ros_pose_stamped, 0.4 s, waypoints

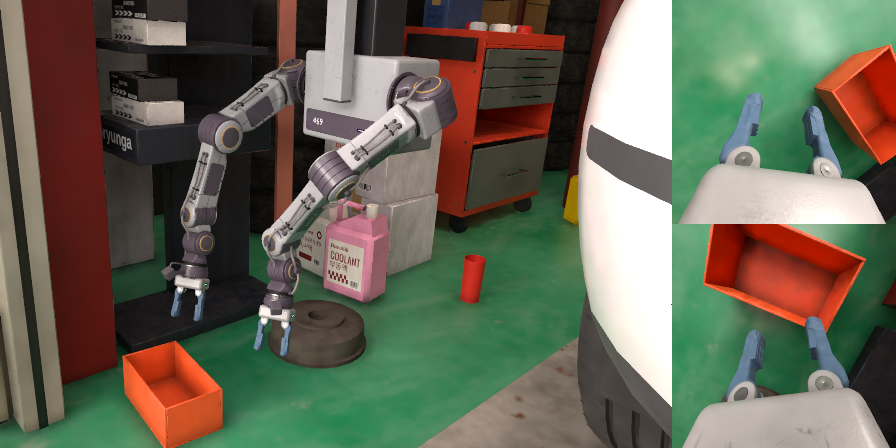R 397 -188 224, 32 19 -93, 50 -87 0, 46. L 332 68 224, 33 19 -93, 50 -87 0, 46. Base. Camera 1076 986 923, -67 -67 -32, -72 69 6
right_pose: {position: {x: 0.3966, y: -0.1878, z: 0.2236}, orientation: {x: -0.949, y: -0.253, z: -0.183, w: 0.051}}
right_gripper: {position: 0.0460}
left_pose: {position: {x: 0.3324, y: 0.0677, z: 0.2240}, orientation: {x: -0.948, y: -0.255, z: -0.185, w: 0.049}}
left_gripper: {position: 0.0460}
base: {forward: 0.0000, left: 0.0000, turn_left: 0.000}

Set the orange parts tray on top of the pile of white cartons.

right_pose: {position: {x: 0.3960, y: -0.1880, z: 0.1356}, orientation: {x: -0.949, y: -0.253, z: -0.183, w: 0.051}}
left_pose: {position: {x: 0.3320, y: 0.0678, z: 0.1362}, orientation: {x: -0.948, y: -0.255, z: -0.185, w: 0.049}}
